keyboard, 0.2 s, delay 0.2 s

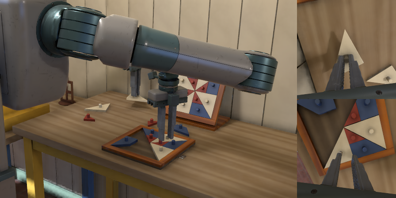R 74 533 1220, 0 100 0, 87 0 49, 26. L -46 534 1699, 0 100 1, -58 1 -82, 11. Base. Camera 1423, 1 31 95, 100 -3 0

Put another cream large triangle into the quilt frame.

R> d26 w18 L> d5 s52 e3 x11
